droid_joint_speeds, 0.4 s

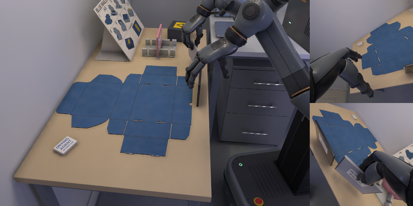R joints -8 43 -3 142 36 -90 24, 430 -272 134, -11 -2 -99, 98 17 -11, 3, tips 17 36 123, 24 57 125, 6 55 125, -13 52 121. L joints 31 42 -32 138 29 -106 59, 492 124 232, 0 0 -100, -100 0 0, 96, tips 17 13 122, 29 -106 123, 6 -107 125, -18 -107 121. Torso joints 677. Base. Camera 736 796 699, -9 -77 -63, -99 14 -3

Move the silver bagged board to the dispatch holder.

[0.02, 0.01, 0.02, 0.01, 0.03, -0.04, 0.01, 1.00, 0.000, 0.000, 0.000, 0.000, -0.003, -0.001, 0.000, 0.000, 0.000, 0.000, 0.000, 0.000, 0.00, 0.00, 0.00, 0.00, 0.00, 0.00, 0.00, 0.00, 0.000, 0.000, 0.000, 0.000, 0.000, 0.000, 0.000, 0.000, 0.000, 0.000, 0.000, 0.000, 0.000, 0.000, 0.000, 0.000]
